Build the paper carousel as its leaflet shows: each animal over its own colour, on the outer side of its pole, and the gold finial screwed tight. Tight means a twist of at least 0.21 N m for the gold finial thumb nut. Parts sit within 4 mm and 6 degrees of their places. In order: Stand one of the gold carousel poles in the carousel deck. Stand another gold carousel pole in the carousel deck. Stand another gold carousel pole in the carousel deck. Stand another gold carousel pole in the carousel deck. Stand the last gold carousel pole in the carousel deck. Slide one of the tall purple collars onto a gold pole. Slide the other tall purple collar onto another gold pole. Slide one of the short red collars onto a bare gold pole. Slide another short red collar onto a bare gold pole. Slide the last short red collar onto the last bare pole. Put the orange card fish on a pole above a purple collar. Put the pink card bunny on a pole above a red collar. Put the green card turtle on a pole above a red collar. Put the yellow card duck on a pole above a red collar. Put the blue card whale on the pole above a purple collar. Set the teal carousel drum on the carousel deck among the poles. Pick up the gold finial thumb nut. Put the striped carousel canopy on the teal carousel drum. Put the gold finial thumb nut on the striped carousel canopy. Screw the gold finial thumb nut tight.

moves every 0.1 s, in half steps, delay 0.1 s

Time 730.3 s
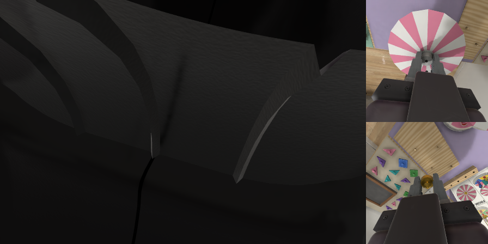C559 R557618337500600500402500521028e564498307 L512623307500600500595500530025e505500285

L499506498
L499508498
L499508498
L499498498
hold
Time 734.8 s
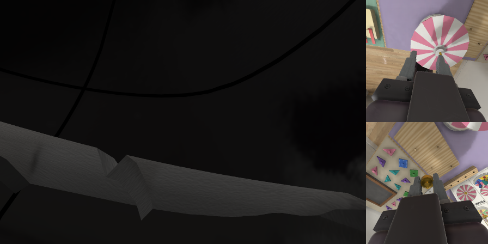C559 R557618337500600500402500521028e564498307 L500615305501600500595499530046e497493281

L419496484
L419496484499498502500
L419498484
L421498484
L422496482
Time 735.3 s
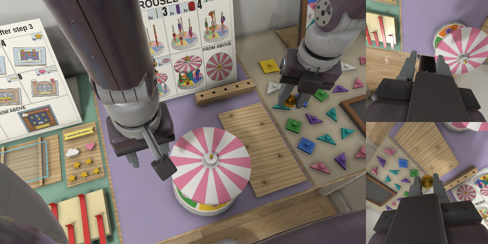C559 R557618337500600500402500521028e564498307 L478615301501600500595499531046e480491280

L422496482
L422498480
L422498482
L423496485
L429496486
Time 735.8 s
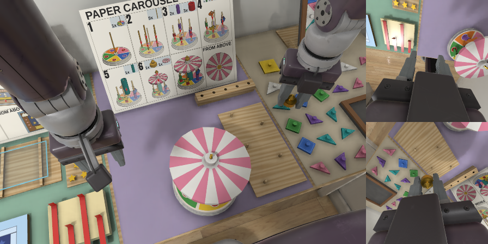C559 R557618337500600500402500521028e564498307 L458614298501600500595499531046e466491276

L439498487499498502500
L453498489
L467498491
L483498495
hold
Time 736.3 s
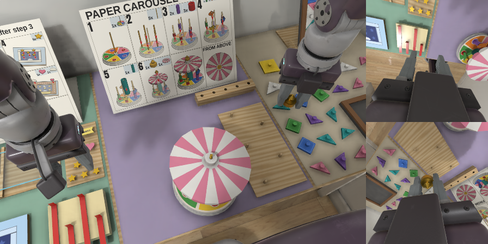C559 R557618337500600500402500521028e564498307 L447614296501600500595499531046e459491274

hold
hold
hold
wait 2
L503498497
hold
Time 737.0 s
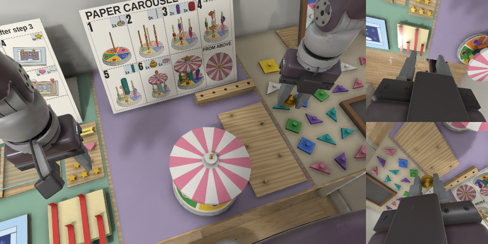C559 R557618337500600500402500521028e564498307 L447614296500600500595500531046e459491274

hold
R499498498
R488498490
R474498480
R461498468
R449498459
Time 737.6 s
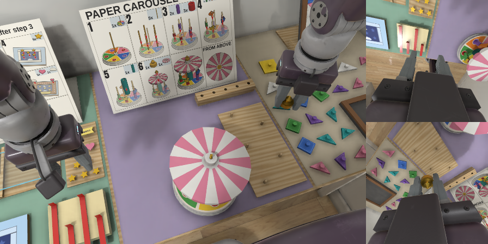C559 R555618335500600500402500521028e562498306 L447614296500600500595500531046e459491273

R443496457
R442496457
R442496457
R443498457
R443496457
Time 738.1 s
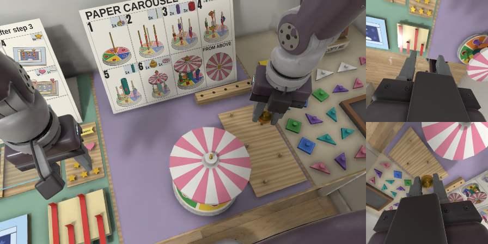C559 R540618325501600500402501521028e552496300 L447614295500600500595500531046e459491274

R444496455
R443494457
R443494459
R443496459
R443498459
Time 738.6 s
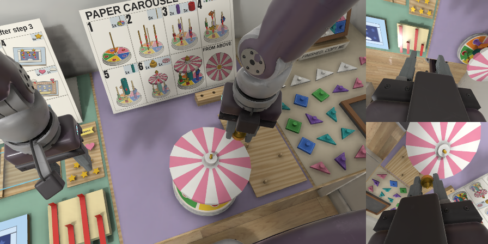C559 R523617313501600500402501521028e541496292 L447614295500600500595500531046e459491274

R448502465
R456508471
R474518482
R491522493
R501516498
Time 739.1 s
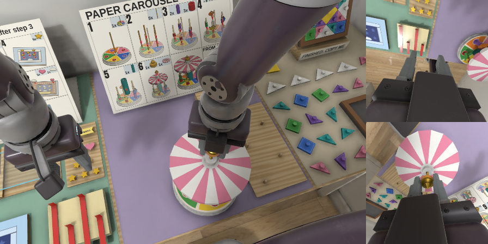C559 R512620307501600500402501521028e534499289 L446614295500600500595500531046e459491274

hold
hold
hold
hold
hold
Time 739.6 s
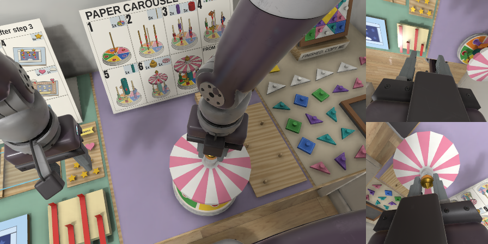C559 R512621307500600500402500521028e533500289 L447614295500600500595500531046e459491274

R502500499
hold
R505500497
R505502497
R502504499
hold
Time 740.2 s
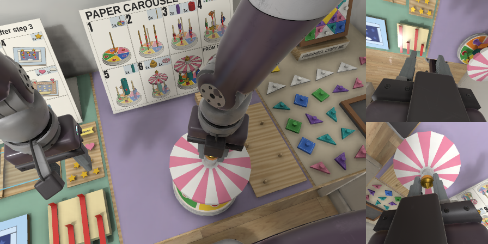C559 R513622306500600500402500521028e533501289 L447614295500600500595500531046e459491274

R502502499
R502502499
R502502499
R500502500
R500502500
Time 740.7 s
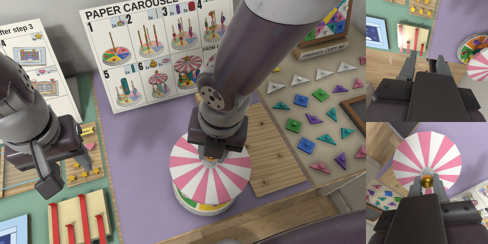C559 R513623307500600500402500521028e533501290 L447614295500600500595500531046e459491274

R501502498
R502504499
R502504499
R502504499
R502502499
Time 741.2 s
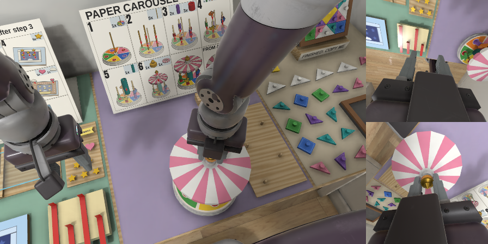C559 R512625307500600500402501521027e532502290 L447614295500600500595500531046e459491274

R502498499
hold
hold
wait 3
R502498499500510500500
R502500499500536500500
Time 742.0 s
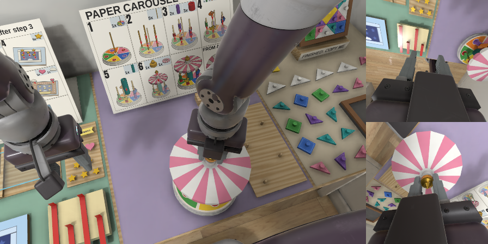C559 R512625307500600500402500522027e532502290 L447614295500600500595500531046e459491274

R502500499500568500500
R502500499500592500500
R502502499500604500500
R502500499500608500500
R502500499500606500500
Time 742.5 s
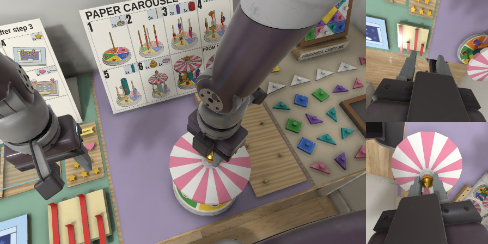C559 R512625307500600500434500575027e532502290 L447614295500600500595500531046e459491274

R502500499500602500500
R503500497500590500500
R503500497500574500500
R503500497500550500500
R503500497500524500500
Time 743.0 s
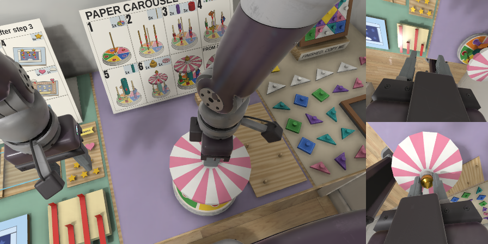C559 R512625307500600500518500598027e532502290 L447614296500600500595500531046e459491274

hold
hold
R503500497501500498505
hold
R503500497500498500500
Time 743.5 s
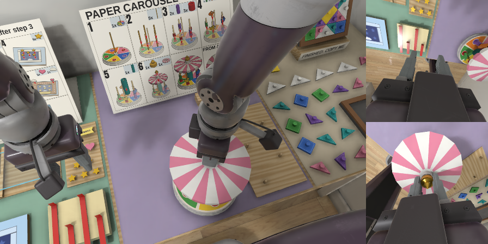C559 R512625307500600500524500597027e532502290 L447614295500600500595500531046e459491273

hold
hold
hold
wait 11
R503500497500504500500
R503500497500516500500
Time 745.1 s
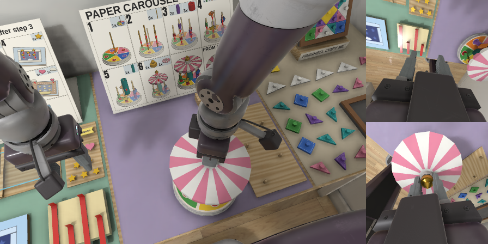C559 R512625307500600500524500597027e532502290 L447614295500600500595500531046e459491273

R503500497500528500500
R503500497500532500500
R503500497500530500500
R503500497500530500500
R503500497500532500500
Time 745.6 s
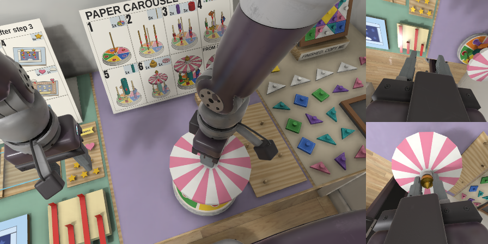C559 R512625307500600500550500587027e532502290 L447614295500600500595500531046e459491273

R503500497500532500500
R503500497500530500500
R503500497500530500500
R503500497500532500500
R503500497500532500500
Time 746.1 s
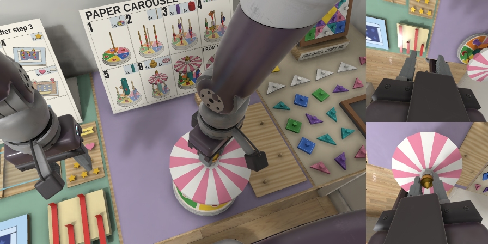C559 R512625307500600500571500571027e532502290 L447614295500600500595500531046e459491273

R503500497500530500500
R503500497500530500500
R503500497500532500500
R503500497500532500500
R503500497500532500500
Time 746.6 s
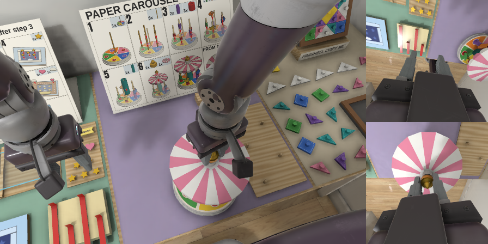C559 R512625307500600500588500547027e532502290 L447614295500600500595500531046e459491273

R502500494500530500500
R502500494500524500500
R501502496500512500500
R501502496498504499500
hold
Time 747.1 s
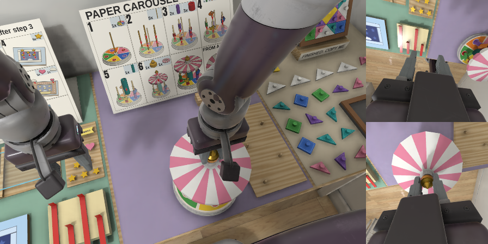C559 R512625307500600500596500528027e532502290 L447614296500600500595500531046e459491274

hold
R501500496500512500500
R502500494500538500500
R501500496500560500500
R501502496500568500500
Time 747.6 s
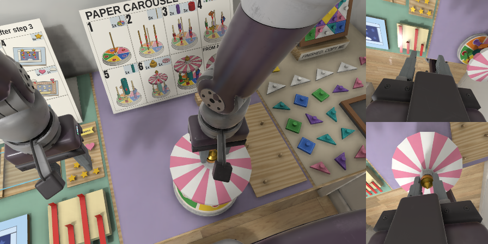C559 R512625307500600500600500504027e532502290 L447614295500600500595500531046e459491273

R501502496500570500500
R501502496500570500500
R502502494500570500500
R500502494500568500500
R500502494500568500500
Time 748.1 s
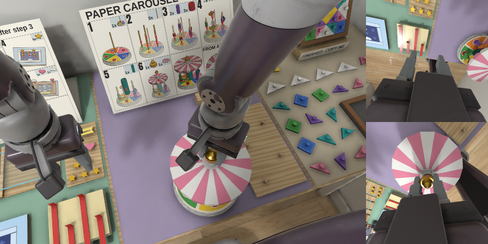C559 R513625307500600500586500448027e532502290 L447614296500600500595500531046e459491274

R500502494500570500500
R502502494499570502500
R502502494499570502500
R500502494500570500500
R500500494500570500500
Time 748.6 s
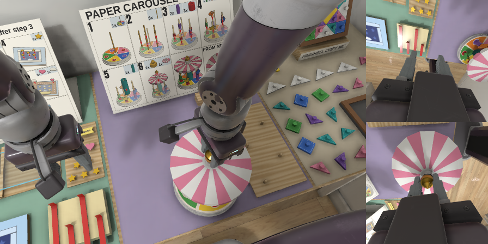C559 R513625306501600501532500405027e532502290 L447614296500600500595500531046e459491273

R500500494500570500500
R499502496499556502500
R499502496499530502500
hold
hold
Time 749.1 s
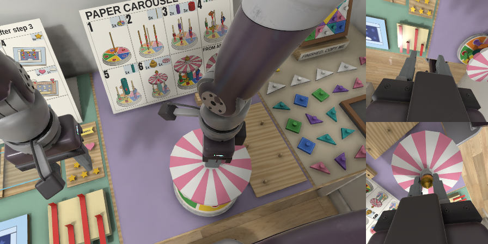C559 R513625306500600501494501400027e532502290 L447614296500600500595500531046e459491273

R501498498500500500515
hold
hold
hold
hold
